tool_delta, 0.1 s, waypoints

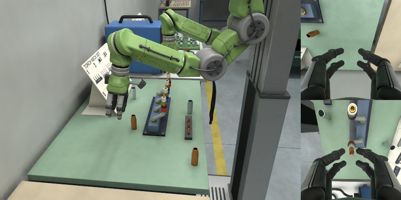R 85 466 1266, 1 100 0, -100 1 10, 26, tips 18 -21 146, 18 21 146, -18 21 147, -18 -20 146. L -134 452 808, -17 99 3, -14 0 -99, 34, tips 18 25 147, 18 -25 146, -18 -25 146, -18 25 146. Base. Camera 652, -1 45 89, 100 3 0

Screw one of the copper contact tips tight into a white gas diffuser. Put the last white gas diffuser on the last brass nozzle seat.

R501507500500499452501t500499500i500500500m500499500r500501500 L500500501500499500500t500500500i500500500m500501500r500499500 B501500500
